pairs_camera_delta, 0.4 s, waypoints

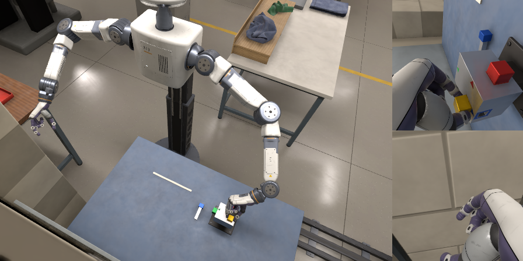R -740 -1 1209, 31 91 29, -76 42 -50, 37, tips 14 11 124, 15 82 125, 6 43 74, -10 40 66, -21 39 60. L 154 385 1094, -35 92 15, 90 38 -20, 9, tips 15 -28 124, 16 -60 125, 6 -45 63, -9 -42 57, -20 -38 54. Base. Camera 1224, 6 -58 -81

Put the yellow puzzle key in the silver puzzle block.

R: position x=+0 y=+1 z=+0 grip=+1 thumb thumb_x=+0 thumb_y=+0 thumb_z=+0 index index_x=+0 index_y=+0 index_z=+0 middle middle_x=+0 middle_y=+0 middle_z=-1 ring ring_x=+0 ring_y=+0 ring_z=+0 little little_x=+0 little_y=+0 little_z=+0 | L: position x=+0 y=+0 z=+0 grip=+1 thumb thumb_x=+0 thumb_y=+2 thumb_z=+0 index index_x=-1 index_y=-2 index_z=+0 middle middle_x=+0 middle_y=+0 middle_z=+0 ring ring_x=+0 ring_y=+0 ring_z=-1 little little_x=+1 little_y=+0 little_z=+0 | base forward=+0 left=+0 turn_left=+0.0
